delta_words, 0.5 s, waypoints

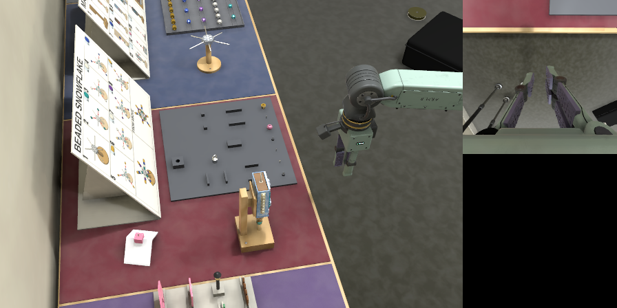R 264 1042 876, -1 100 0, -17 0 99, 22. Base. Camera 1110, 0 75 66, 100 0 0

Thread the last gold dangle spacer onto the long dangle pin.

R tipaway 0 B532430500
